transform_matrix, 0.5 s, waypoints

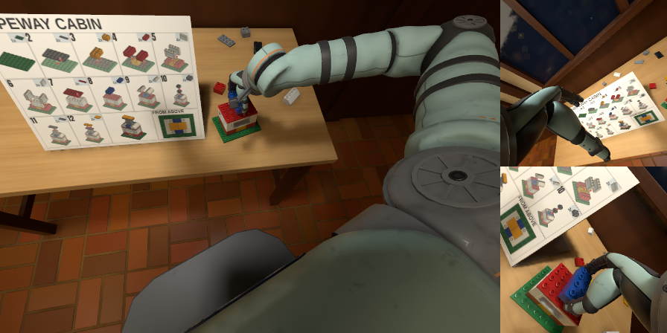R 502 -251 810, 0 -1 -100, 100 -4 0, 59, tips 13 7 105, 17 78 107, 3 77 106. L 467 3 1178, 0 0 -100, -100 0 0, 81, tips 13 10 103, 18 -89 104, 3 -90 105. Base. Head -30 55. Camera 160 -37 1271, 31 -29 -91, -49 -87 11
right matrix: 0.038 0.999 -0.004 0.502 0.999 -0.038 -0.014 -0.251 -0.014 -0.003 -1.000 0.810; gripper: 0.059; thumb: 0.013 0.007 0.105; index: 0.017 0.078 0.107; middle: 0.003 0.077 0.106
left matrix: 0.001 -1.000 0.001 0.467 -1.000 -0.001 0.002 0.003 -0.002 -0.001 -1.000 1.178; gripper: 0.081; thumb: 0.013 0.010 0.103; index: 0.018 -0.089 0.104; middle: 0.003 -0.090 0.105
base: 0.000 0.000 0.000
head: -0.524 0.960

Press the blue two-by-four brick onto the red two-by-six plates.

right matrix: 0.038 0.999 -0.004 0.499 0.999 -0.038 -0.014 -0.252 -0.014 -0.004 -1.000 0.799; gripper: 0.044; thumb: 0.013 0.023 0.103; index: 0.017 0.074 0.107; middle: 0.004 0.066 0.105
left matrix: 0.001 -1.000 0.000 0.468 -1.000 -0.001 0.002 0.003 -0.002 0.000 -1.000 1.178
base: 0.000 0.000 -0.001
head: -0.522 0.959
